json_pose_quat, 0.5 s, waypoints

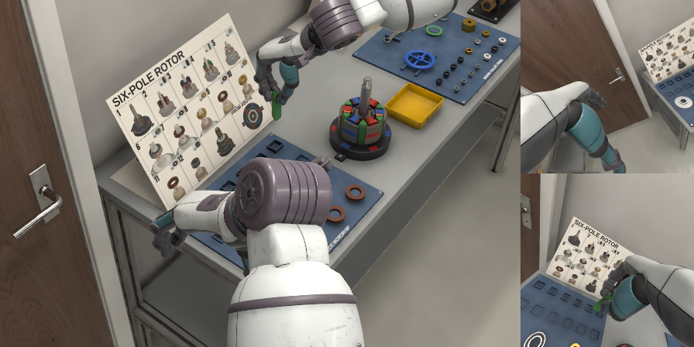R 795 -192 263, 1 1 -100, 98 -19 0, 5, tips 22 46 153, 34 73 154, 9 70 154. L 585 357 436, 0 0 -100, -100 0 0, 119, tips 21 14 152, 30 -130 154, 6 -130 154. Camera 219 851 1242, 36 -60 -72, -86 -51 0
{"right": {"position": [0.795, -0.192, 0.263], "rotation": [0.003, -0.771, -0.637, -0.007], "gripper": 0.005, "thumb": [0.022, 0.046, 0.153], "index": [0.034, 0.073, 0.154], "middle": [0.009, 0.070, 0.154]}, "left": {"position": [0.585, 0.357, 0.436], "rotation": [0.001, 0.707, -0.707, 0.000], "gripper": 0.119, "thumb": [0.021, 0.014, 0.152], "index": [0.030, -0.130, 0.154], "middle": [0.006, -0.130, 0.154]}}

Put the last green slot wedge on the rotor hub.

{"right": {"position": [0.747, -0.295, 0.269], "rotation": [0.002, -0.952, -0.305, 0.003], "gripper": 0.000, "thumb": [0.023, 0.057, 0.149], "index": [0.032, 0.066, 0.151], "middle": [0.008, 0.065, 0.152]}, "left": {"position": [0.585, 0.357, 0.437], "rotation": [0.000, 0.707, -0.707, 0.000]}}
